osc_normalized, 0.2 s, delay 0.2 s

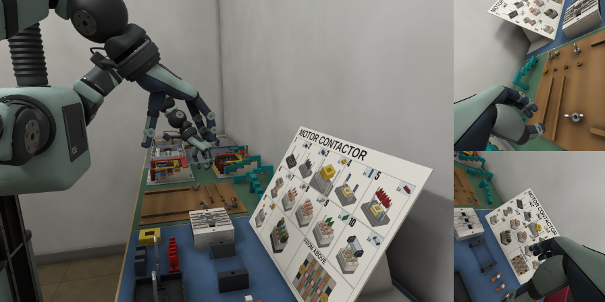R 369 -294 304, -1 0 -100, 95 30 -1, 81, tips 13 -10 103, 18 89 104, 3 90 105, -11 90 102. L 453 300 82, 3 -3 -100, -83 56 -4, 19, tips 12 -24 104, 20 -56 105, 5 -55 105, -9 -34 56. Base. Camera 367 -780 394, 16 96 -23, 98 -17 -4

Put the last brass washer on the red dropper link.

[0.000, -0.003, -0.001, 0.000, 0.000, 0.000, -1.00, 0.000, 0.000, 0.000, 0.000, 0.000, 0.000, 0.000, 0.000, 0.000, 0.000, 0.000, 0.000, 0.139, -0.253, -0.030, -0.009, 0.000, 0.262, 0.52, 0.000, 0.000, 0.000, 0.000, 0.000, 0.000, 0.000, 0.000, 0.000, 0.000, 0.000, 0.000, 0.000, 0.000, 0.000]
